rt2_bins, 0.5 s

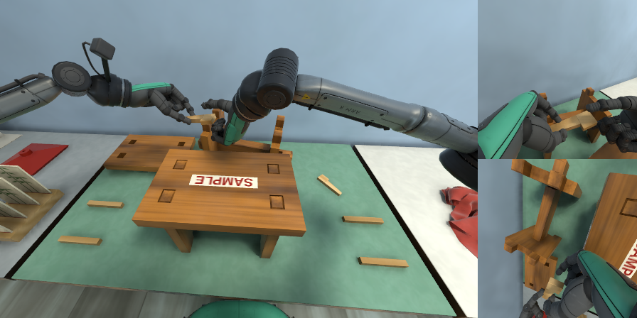R 499 68 1107, 56 80 -19, 2 -24 -97, 32, tips 15 14 125, 15 79 126, 7 43 74, -10 40 66, -21 39 60. L 522 133 1096, -12 -69 -72, -96 27 -10, 3, tips 17 -34 124, 15 -61 125, 6 -45 63, -10 -43 56, -22 -42 51. Base. Head 0 39. Camera 127 0 1330, 71 0 -70, 0 -100 0

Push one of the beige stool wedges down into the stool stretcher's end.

0 128 128 128 128 128 128 209 127 135 128 128 117 128 128 128 128 128 128 128 128 128 128 128 128 128 128 128 128 255 128 128 128 128 128 128 128 128 128 128 128 128 128 128 128 128 128 128 128 128
